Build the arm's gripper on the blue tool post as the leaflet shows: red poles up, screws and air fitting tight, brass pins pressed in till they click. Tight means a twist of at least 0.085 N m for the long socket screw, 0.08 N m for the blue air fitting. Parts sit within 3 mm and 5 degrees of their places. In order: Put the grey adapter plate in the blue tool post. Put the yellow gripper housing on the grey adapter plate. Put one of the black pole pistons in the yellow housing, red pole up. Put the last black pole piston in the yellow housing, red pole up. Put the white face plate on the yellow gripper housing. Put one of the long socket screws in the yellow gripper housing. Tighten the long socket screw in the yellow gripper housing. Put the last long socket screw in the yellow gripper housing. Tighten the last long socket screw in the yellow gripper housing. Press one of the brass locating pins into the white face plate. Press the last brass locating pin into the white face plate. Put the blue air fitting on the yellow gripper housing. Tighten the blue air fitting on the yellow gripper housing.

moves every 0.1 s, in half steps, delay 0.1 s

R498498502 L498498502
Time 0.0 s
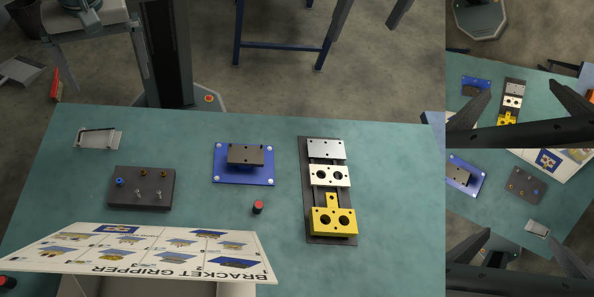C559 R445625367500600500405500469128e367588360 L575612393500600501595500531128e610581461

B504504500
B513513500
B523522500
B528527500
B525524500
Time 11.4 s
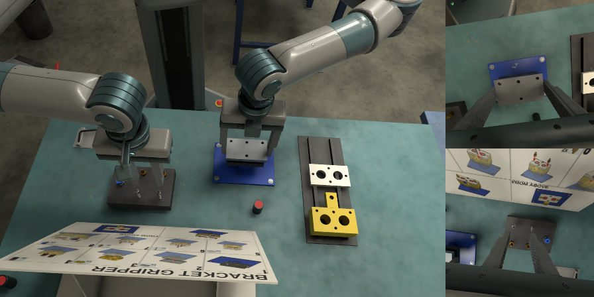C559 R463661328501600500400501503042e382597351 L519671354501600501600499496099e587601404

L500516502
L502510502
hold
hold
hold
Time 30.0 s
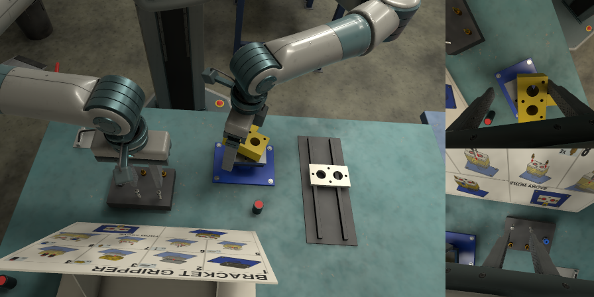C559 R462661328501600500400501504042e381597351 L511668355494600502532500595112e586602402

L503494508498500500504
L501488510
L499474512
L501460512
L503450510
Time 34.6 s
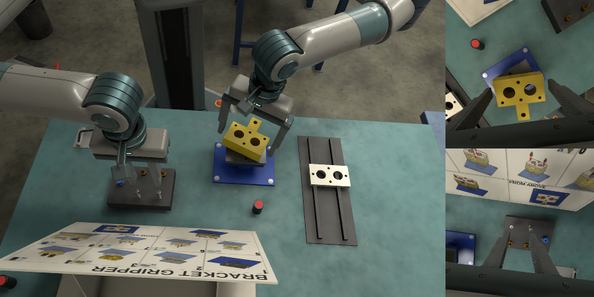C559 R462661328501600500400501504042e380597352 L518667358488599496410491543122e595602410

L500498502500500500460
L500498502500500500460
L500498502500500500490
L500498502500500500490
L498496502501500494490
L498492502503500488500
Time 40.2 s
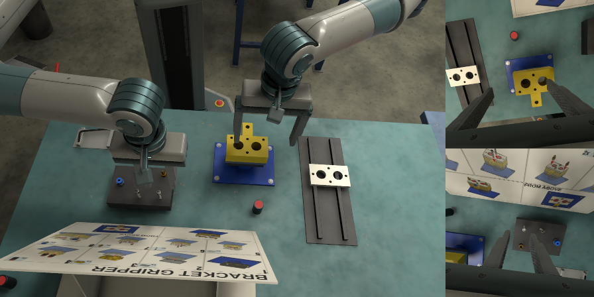C559 R473662327501600500400500504042e391597349 L531657353500600499400500504116e595593410

R624516490 L634512493
R622516490 L634516493
R622518490 L632520493
R621520488 L632526491
R621522488 L630530491e534512541
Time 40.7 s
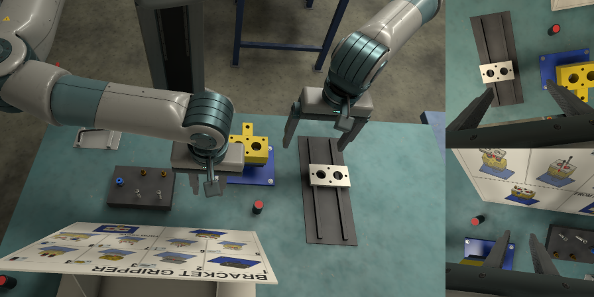C559 R499666325500600501400500504042e417599348 L559660352499600500400499504116e607596422

R613524489 L620534492
R598524490 L608534493
R574522493 L586532493
R550518495 L560526494
R528516497 L536520496
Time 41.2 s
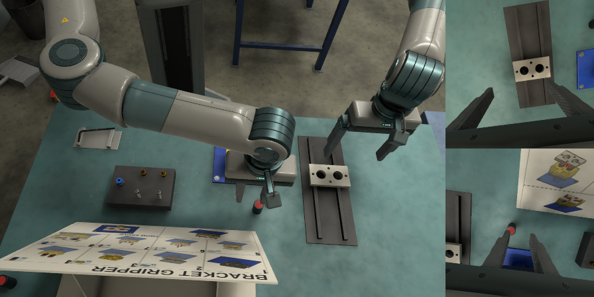C559 R522671323500600501400500504042e442602352 L584667350499600500400499504116e614598430

R514512501 L518514500
R506508501 L508510501
hold
hold
hold
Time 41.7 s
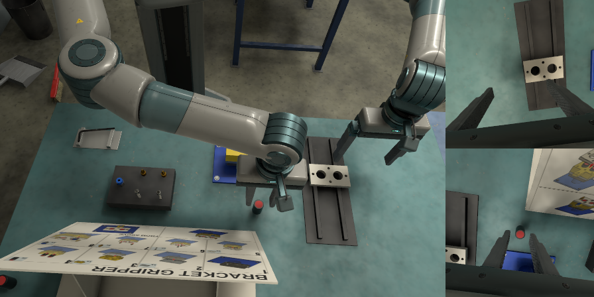C559 R526674323500600500400500504042e447604354 L590671350499600500400499504116e614600432

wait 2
R496498502 L496496500
L494496501
R494498503
hold
L496496500
hold
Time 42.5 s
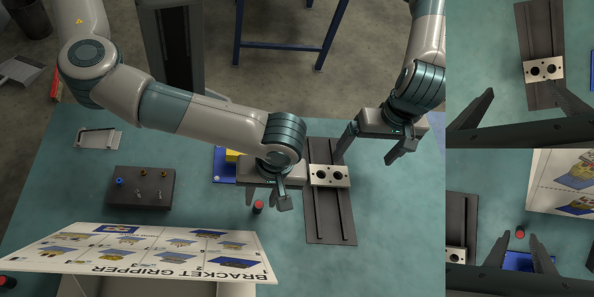C559 R526674323500600500400500504042e446604353 L589671349499600500400499504116e614600432

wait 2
R498506500
R498516498
R498522498
R498522500
R498516502
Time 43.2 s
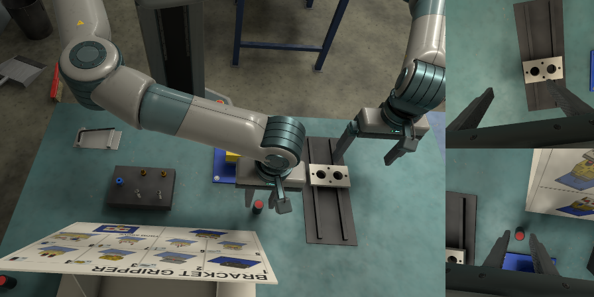C559 R526677322500600500400500504042e447605354 L589671349499600500400499504116e614600431

R498512502
R498506502
hold
hold
R498498502500500502460
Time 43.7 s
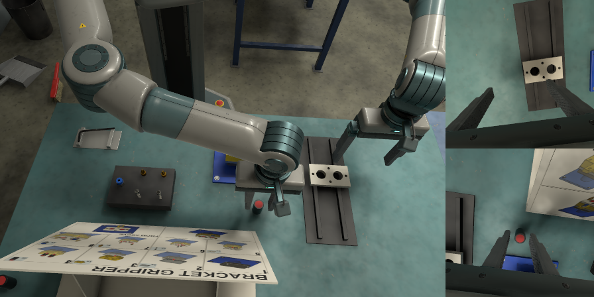C559 R526679322500600500400500504042e447606354 L589671349499600500400499504116e614600431

R496498502500500502460
R498498502500500500463
hold
R496494502
R496484502
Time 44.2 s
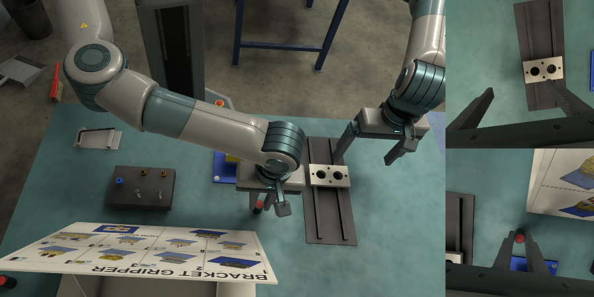C559 R526679322500600500400500504023e447606354 L589671349499600500400499504116e614600431

R496468500
R498452500
R496446500
R496446502
R496458502
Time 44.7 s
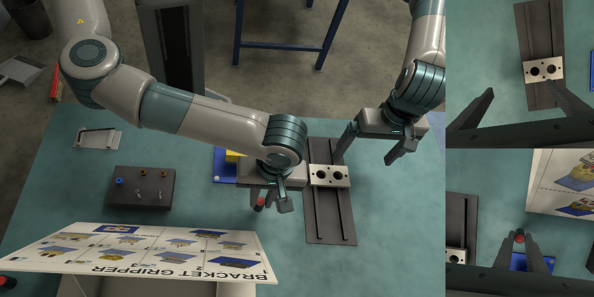C559 R526673322500600500400500504023e447603354 L589671349499600500400499504116e614600431

R498472500
hold
hold
hold
R497484506
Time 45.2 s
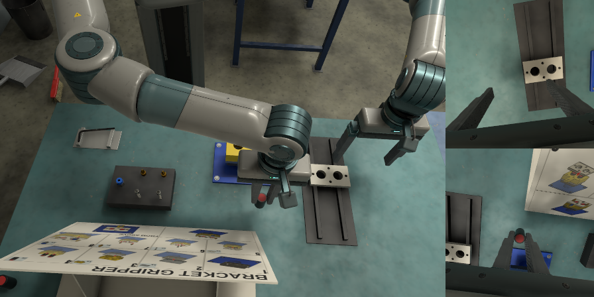C559 R526668322500600500400500504023e447600354 L589671349499600500400499504116e614600431

R495468511
R495446527
R495432547
R495428571
R493432591
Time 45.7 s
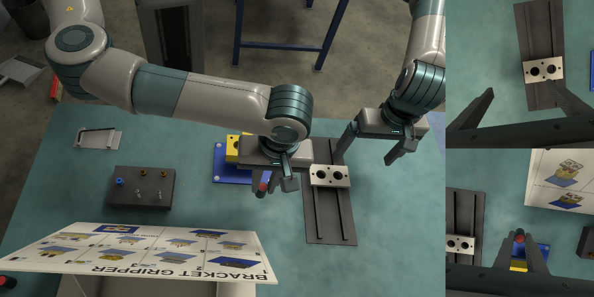C559 R526660327500600500400500504023e445596353 L589671349499600500400499504116e614600431

R492446605
R491460611
R492480603
R494496585
R496508561
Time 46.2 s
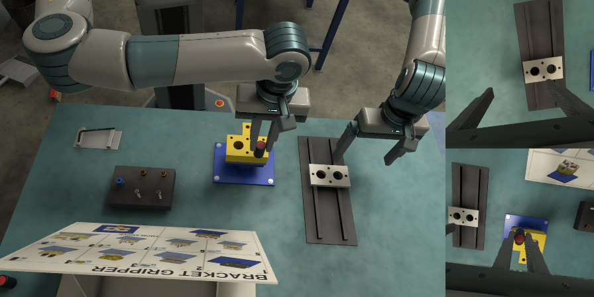C559 R524651348500600499400500504023e440591351 L589670349499600500400499504116e614600431

R498516538
R498516520
R497512508
R496506504500498500500
hold
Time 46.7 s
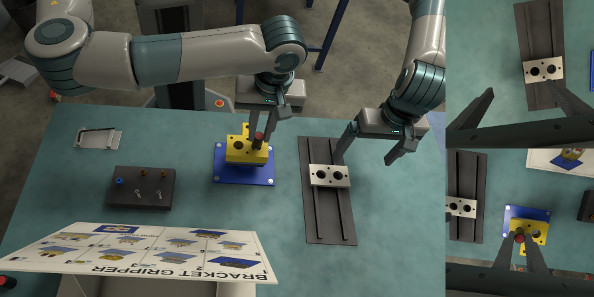C559 R524654354500600500400500504023e440592351 L589671349499600500400499504116e614600431

hold
hold
R498500502
R498504502
R498506502
R498506502
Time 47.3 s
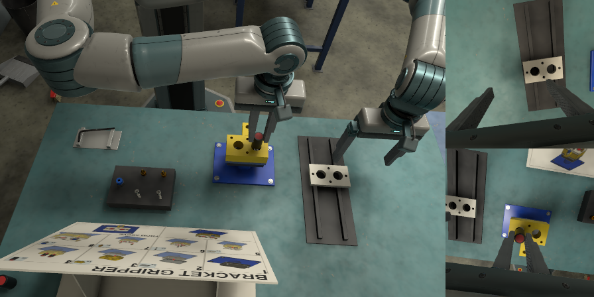C559 R524655354500600500400500503023e440593351 L589671349499600500400499504116e614600431

R498506502
R496504500
R496506502
hold
R498502502
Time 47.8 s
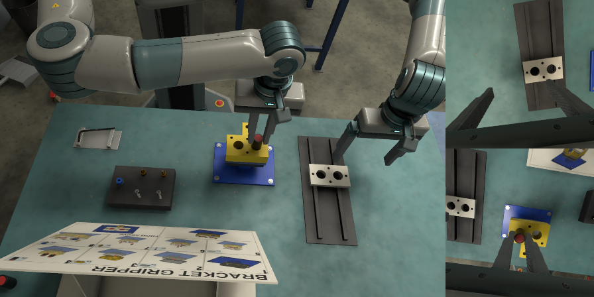C559 R524657354500600500400500503023e440594351 L589671349499600500400499504116e614600431

hold
hold
hold
R496506500
R496516500
R496524500
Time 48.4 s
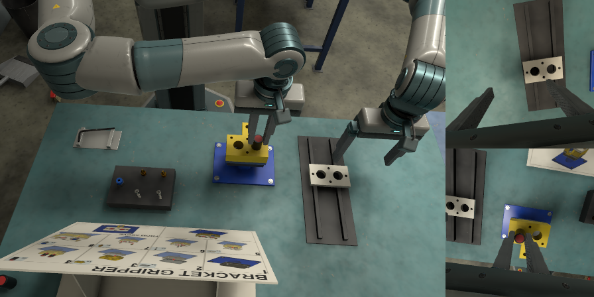C559 R524658354500600500400500503023e440594351 L589671349499600500400499504116e614600431

R496526502
R496524502
R496518502
R498510502
hold
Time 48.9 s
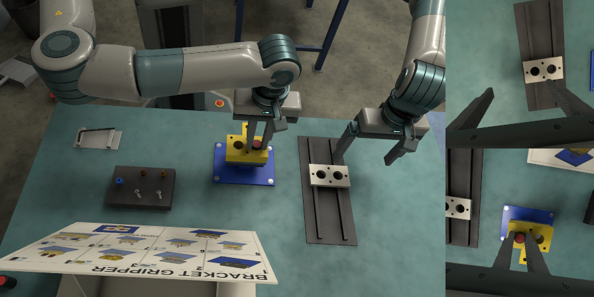C559 R524663354500600500400500503023e439598351 L589671349499600500400499504116e614600431

hold
hold
R496502502500500500515
R496502502500500500508
hold
hold
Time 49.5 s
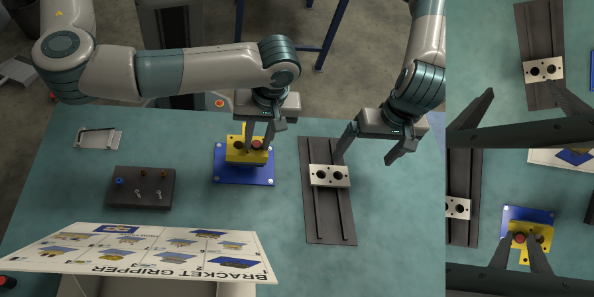C559 R524663354500600500400500503031e439598351 L589671349499600500400499504116e614600431

R498492502
R498476502
R492458517500504500500
R482444544500510500500
R459434554500514500511
R432426545500518500500
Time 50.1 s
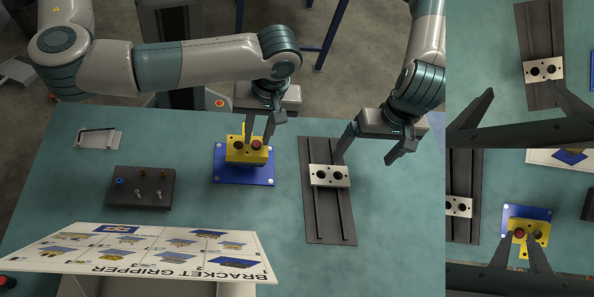C559 R523658356500600500400500505031e439595351 L589671349499600500400499504116e614600431

R409420517500520500500
R397420494502520500500
R391424475502520500500
R392430465502518500500
R391434457500518502500e402462502
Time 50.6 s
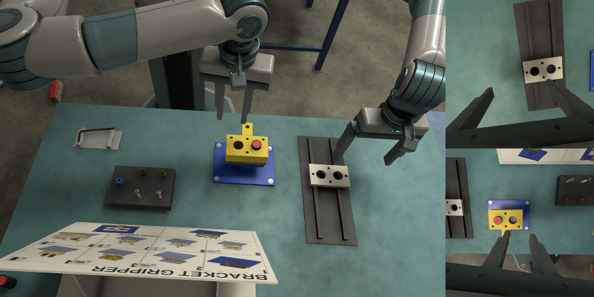C559 R506642359501600500402501519042e423586348 L589670349499600500400499504116e614600431

R391438451500518502500
R392442445500516502500
R392446443502516500500e401454518
R391450439500516500500e404454522
R391452437500516500500e410462523
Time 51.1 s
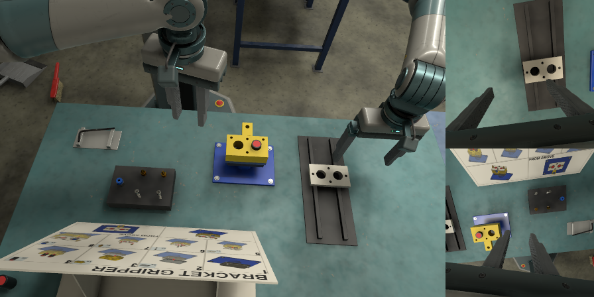C559 R484630348500600500405500531042e401579349 L589671349499600500400499504116e614600431

R391456435500516502500
R391462433500516502500
R391466431500516502500e426476527
R392470428500516500500e431476529
R392474428498516500500e438482526
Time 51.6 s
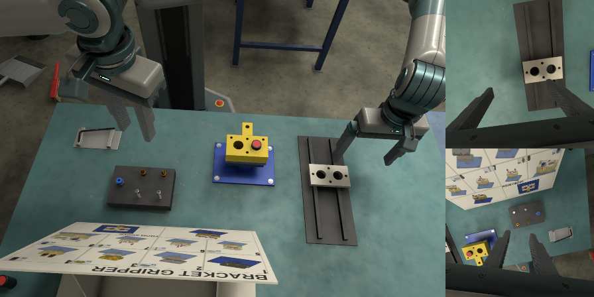C559 R462621333500600500409500542042e382573354 L589671349499600500400499504116e614600431

R394478428498516500500e446498522
R394484426498516500500e455506517
R392492424500516502500e461508516
R390500425500516502500
R392506424498518502500
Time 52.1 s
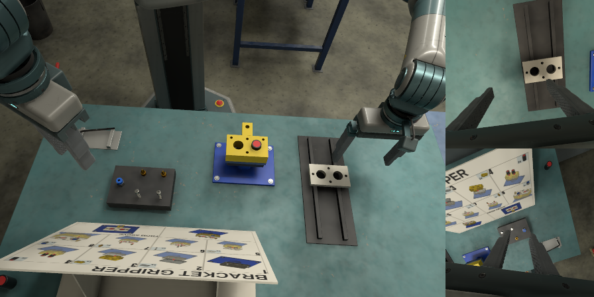C559 R440617317501600501415500552042e369571359 L589670349499600500400499504116e614600431

R394512426498518500500
R396522424498516500500
R398534426498516500500
R402548427498516502500
R409560431498516502500
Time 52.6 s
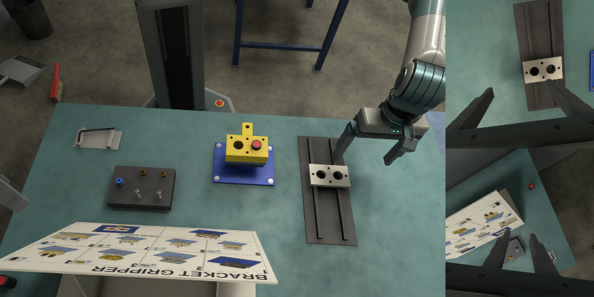C559 R418621300501600501422500562042e363575361 L589670349499600499400499504116e614600431

R417572434498514502500
R426582441498514502500
R434596446498514502500
R445606455498512500500
R452614465498510500500e507546491
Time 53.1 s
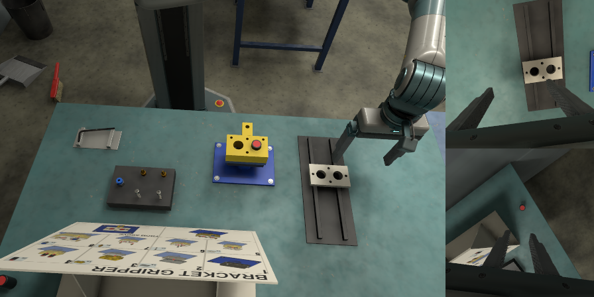C559 R401636286500600501429499571042e362583360 L589670349499600500400499504116e614600431

R463618474498510500500e509554489
R472620481e509564491
R483612488498506500500e511564491
R489596493498506500500e511552493
R496576496
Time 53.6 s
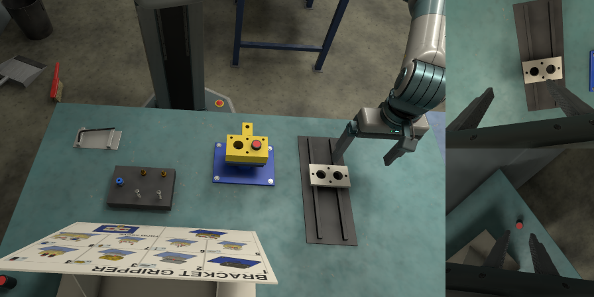C559 R393661279500600501434500575042e363594359 L589670349499600500400499504116e614600431

R498560500
R500542502498502500500
R500522502
R500508504
hold
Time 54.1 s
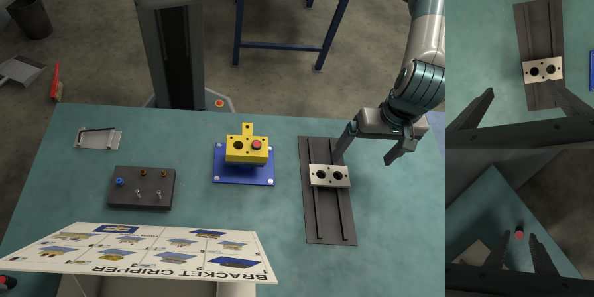C559 R392674279500600500436500577042e363600359 L589670349499600500400499504116e614600431

hold
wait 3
R502496502
R504496504
hold
hold
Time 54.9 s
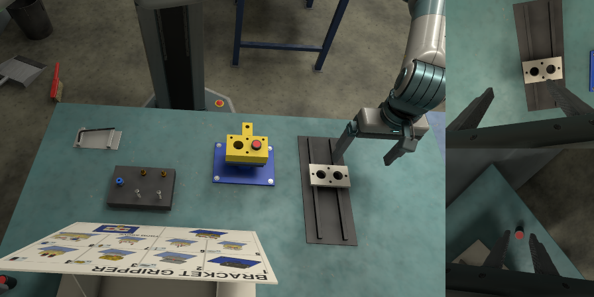C559 R392674279501600500436500577042e363600359 L589670349499600500400499504116e614600431

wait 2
R500506502
R500514502
R500520502
R500520500
R500518502
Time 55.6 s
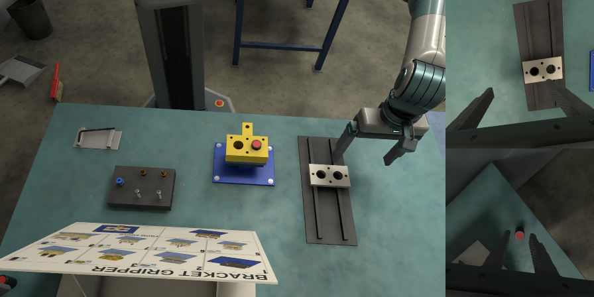C559 R393676279501600500436500577042e363601359 L589670349499600500400499504116e614600431

R500512502
R500506504
hold
hold
R498498502500500502460
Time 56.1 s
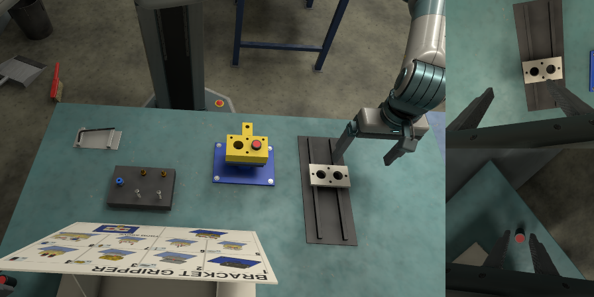C559 R393679279500600500436500577042e364603358 L589670349499600500400499504116e614600431

R500498502500500502460
R500498502500500500460
hold
hold
R500496504500500500463
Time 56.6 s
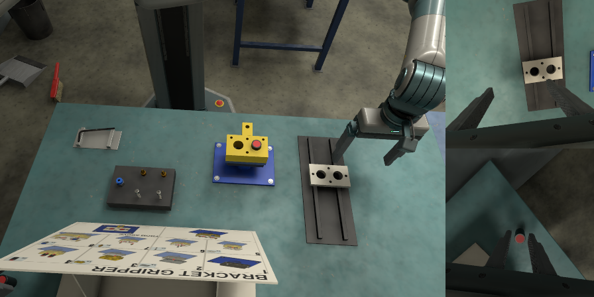C559 R392680278500600500436500577024e364603358 L589670349499600500400499504116e614600431

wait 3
R500488502
R500476502
R500458502
R500446504
R502444504
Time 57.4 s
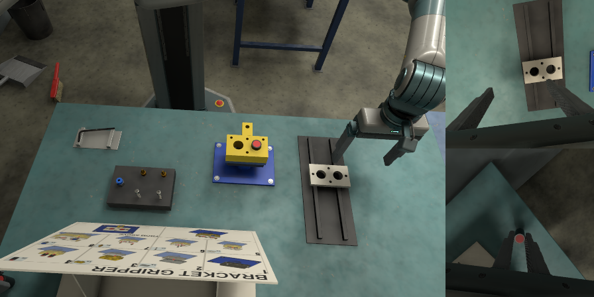C559 R392677278500600500436500577023e364601358 L589670349499600500400499504116e614600431

R502448504
R502466504
hold
hold
hold
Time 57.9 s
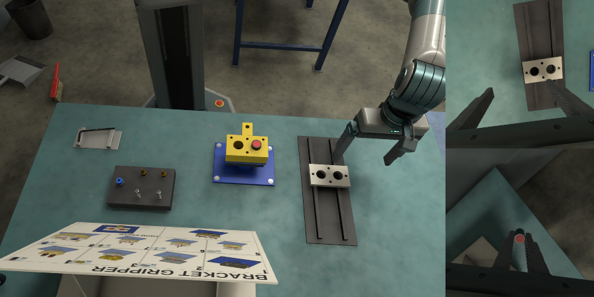C559 R393668279500600500436500577023e363598359 L589670349499600500400499504116e614600431

R500478504
R502456504498498500500
R507428505498496500500
R511406509500494500500
R518388514500492500500
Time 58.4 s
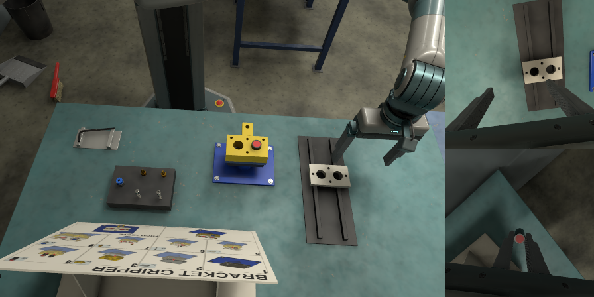C559 R393661279500600500435500576023e362595359 L589670349499600500400499504116e614600431

R528378519500490500500
R537374526500490500500
R545374532500488500500
R556380537502488500500
R562388540502486500500
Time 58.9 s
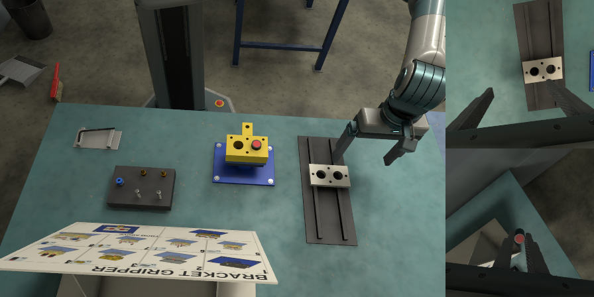C559 R400636283500600499429501571023e363584359 L589670349499600500400499504116e614600431

R573398547502486500500e530448495
R580404552500484500500e528446497
R588414557500484500500e530440501
R592422559500482500500e534440501
R597432563502482500500e538436502
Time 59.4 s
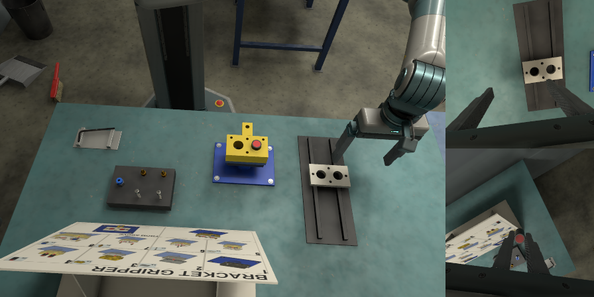C559 R416616293500600499422500563023e367573360 L589670349499600500400499504116e614600431

R601438564502482500500e544440500
R603448566500484500500
R607456568500482500500e548456497
R609466569500482500500e554454497
R612472571502482498500e558458496
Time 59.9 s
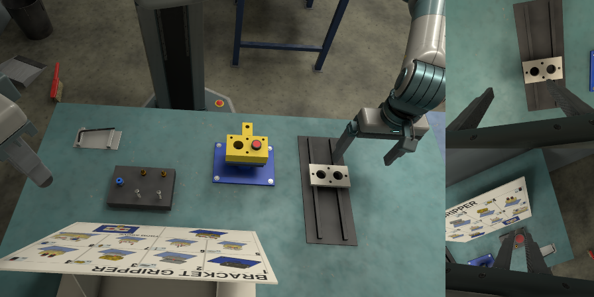C559 R437604307499600499414500552023e374561360 L589670349499600500400499504116e614600431

R612480571502482498500
R612488571502482498500
R614496571500480500500
R614504571500480500500
R614514571500482500500e575490486
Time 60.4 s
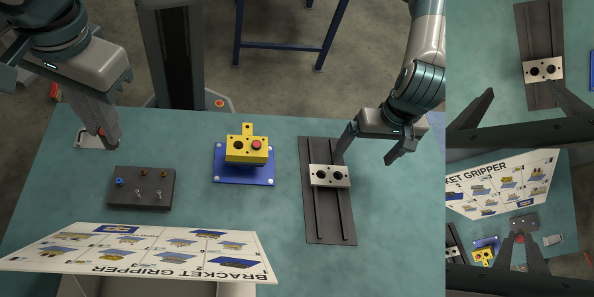C559 R461602321499600500408500540023e386554360 L589670349499600500400499504116e614600431

R611520569500482498500
R607530570502482498500
R607538568502482498500
R603548566502482500500
R601556562500482500500
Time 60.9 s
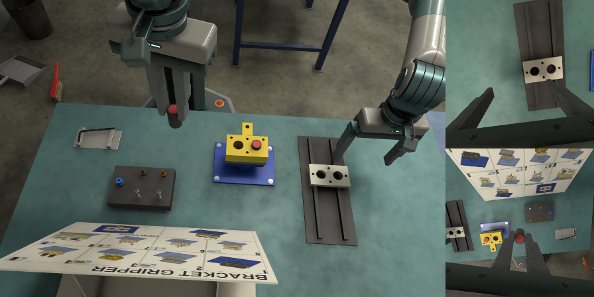C559 R484608336500600500404500527023e401553357 L589670349499600500400499504116e614600431

R597566561500482498500e581524488
R590576557500482498500
R580586552500482498500
R569596549500484498500e566560481
R558606540500486498500e558572480
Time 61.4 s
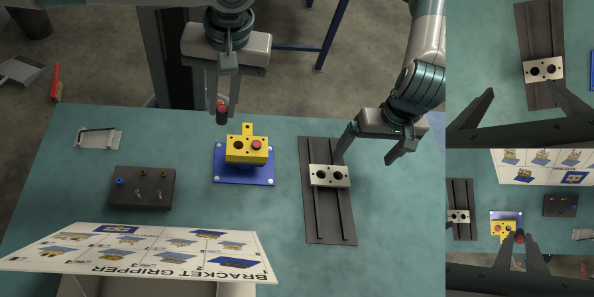C559 R504624348499600500401499514023e418558355 L589671349499600500400499504116e614600431

R550612533500486498500
R535612525500488500500
R524604518500490500500
R513582513
R505560508500494498500
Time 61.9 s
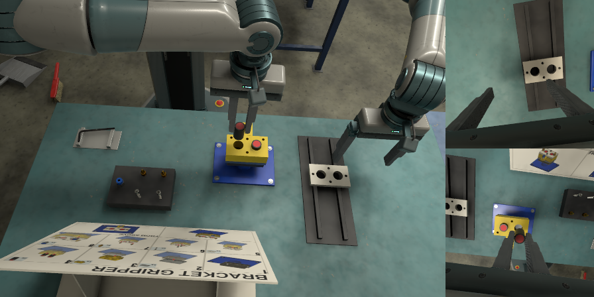C559 R513647354499600500400499505023e428572352 L589671349499600500400499504116e614600431

R500540504
R498528502
R498514502
hold
hold
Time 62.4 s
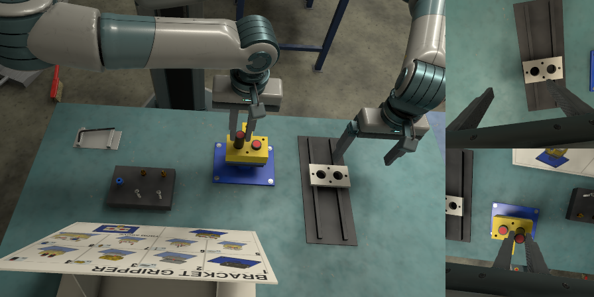C559 R514655355500600500400500503023e429578351 L589671349499600500400499504116e614600431

hold
hold
hold
R496498500
R494498501
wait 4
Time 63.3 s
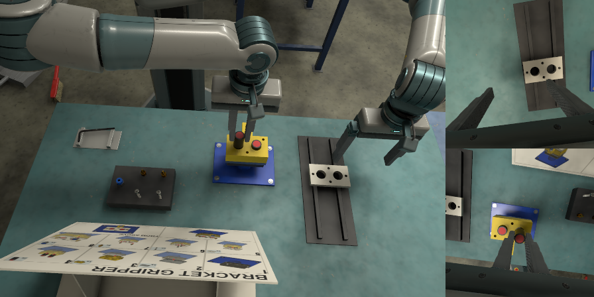C559 R513655354500600500400500503023e429578350 L589671349499600500400499504116e614600431

R498498500
R498500500
R498502500
R496504502
R496504502
R496504502
R498504500
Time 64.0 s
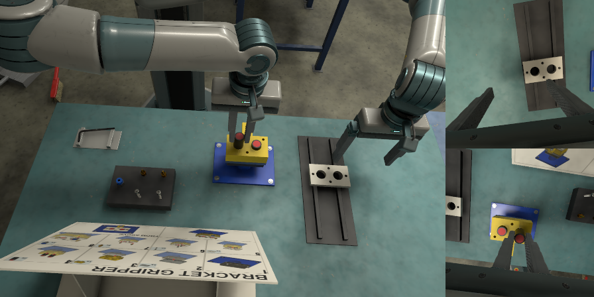C559 R513656354500600500400500503023e429579350 L589671349499600500400499504116e614600431

R498504500
hold
hold
R496498502
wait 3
R498506502
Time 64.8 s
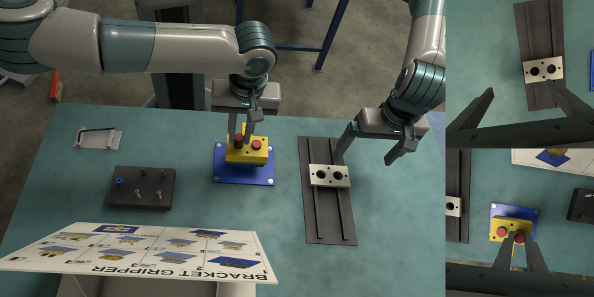C559 R513657354500600500400500503023e429580350 L589671349499600500400499504116e614600431

R498514502
R498524502
R496526502
R496524502
R496518502
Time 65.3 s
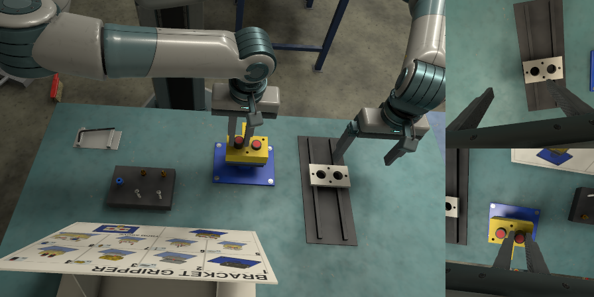C559 R513661354500600500400500503023e429582350 L589671349499600500400499504116e614600431

R498510502
hold
hold
R498502502500500500514
R498502502500500500508
